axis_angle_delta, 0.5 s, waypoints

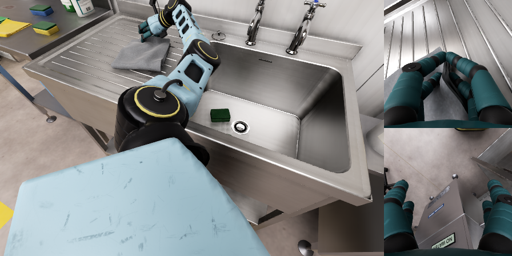R 418 -241 1033, 0 0 -100, 0 100 0, 112, tips 19 -66 131, 19 66 131, -19 66 131, -19 -66 131. L 146 875 936, -59 56 -58, 80 51 -32, 0, tips 19 3 132, 19 -8 133, -19 -15 132, -19 7 132. Camera 78 71 1302, 20 56 -80, 94 -34 0

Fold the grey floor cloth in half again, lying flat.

right position: 0.0 0.0 0.0; rotation: 0.93 0.10 -0.34 0.1; thumb: 0.0 0.0 0.0; index: 0.0 0.0 0.0; middle: 0.0 0.0 0.0; ring: 0.0 0.0 0.0
left position: -0.3 0.1 1.8; rotation: 0.22 0.97 0.03 0.6; thumb: 0.0 -1.7 -1.0; index: 0.0 2.6 -1.5; middle: 0.0 2.6 -1.3; ring: 0.0 -2.6 -1.5
